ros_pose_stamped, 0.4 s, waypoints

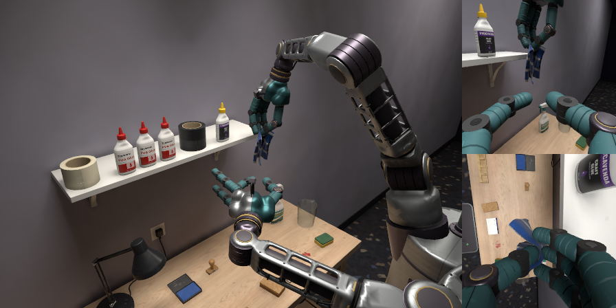R 142 -791 1622, 13 -23 -97, -2 -97 23, 0, tips 0 -14 232, 37 1 233, 0 15 236, -37 2 233. L 372 -585 1522, -80 -60 3, -60 80 1, 23, tips 0 27 232, 37 -164 207, 0 -24 234, -37 -164 207. Camera 1111 103 2103, -60 -68 -42, -75 66 -1
right_pose: {position: {x: 0.1420, y: -0.7906, z: 1.6219}, orientation: {x: 0.991, y: 0.000, z: 0.067, w: 0.114}}
right_gripper: {position: 0.0004}
right_thumb: {thumb_x: 0.0000, thumb_y: -0.0140, thumb_z: 0.2324}
right_index: {index_x: 0.0368, index_y: 0.0014, index_z: 0.2332}
right_middle: {middle_x: 0.0000, middle_y: 0.0147, middle_z: 0.2360}
right_ring: {ring_x: -0.0368, ring_y: 0.0019, ring_z: 0.2329}
left_pose: {position: {x: 0.3722, y: -0.5851, z: 1.5217}, orientation: {x: 0.222, y: -0.659, z: 0.225, w: 0.683}}
left_gripper: {position: 0.0233}
left_thumb: {thumb_x: 0.0000, thumb_y: 0.0272, thumb_z: 0.2315}
left_index: {index_x: 0.0368, index_y: -0.1639, index_z: 0.2068}
left_middle: {middle_x: 0.0000, middle_y: -0.0243, middle_z: 0.2341}
left_ring: {ring_x: -0.0368, ring_y: -0.1642, ring_z: 0.2067}

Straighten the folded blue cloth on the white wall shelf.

right_pose: {position: {x: 0.1420, y: -0.7906, z: 1.6220}, orientation: {x: 0.991, y: 0.000, z: 0.067, w: 0.114}}
right_gripper: {position: 0.0000}
right_thumb: {thumb_x: 0.0000, thumb_y: -0.0056, thumb_z: 0.2291}
right_index: {index_x: 0.0369, index_y: 0.0017, index_z: 0.2329}
right_middle: {middle_x: 0.0000, middle_y: 0.0066, middle_z: 0.2332}
right_ring: {ring_x: -0.0369, ring_y: 0.0017, ring_z: 0.2328}
left_pose: {position: {x: 0.3722, y: -0.5850, z: 1.5218}, orientation: {x: 0.222, y: -0.659, z: 0.225, w: 0.683}}
left_gripper: {position: 0.0234}
left_thumb: {thumb_x: 0.0000, thumb_y: 0.0275, thumb_z: 0.2317}
left_index: {index_x: 0.0369, index_y: -0.1635, index_z: 0.2074}
left_middle: {middle_x: 0.0000, middle_y: -0.0246, middle_z: 0.2345}
left_ring: {ring_x: -0.0369, ring_y: -0.1645, ring_z: 0.2067}
